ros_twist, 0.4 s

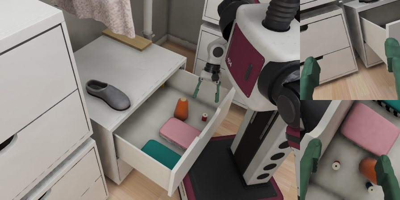R 78 -220 226, 19 39 -90, 88 -47 -2, 84. L 299 326 232, 53 -84 -7, -84 -54 3, 100. Camera 461 520 1020, -12 -69 -72, -99 15 1

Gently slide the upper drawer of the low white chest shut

right_twist: {linear: {x: -0.061, y: 0.039, z: 0.017}, angular: {x: 0.00, y: 0.02, z: 0.70}}
right_gripper: {position: 0.084}
left_twist: {linear: {x: 0.000, y: 0.000, z: 0.000}, angular: {x: 0.00, y: 0.00, z: 0.00}}
left_gripper: {position: 0.100}
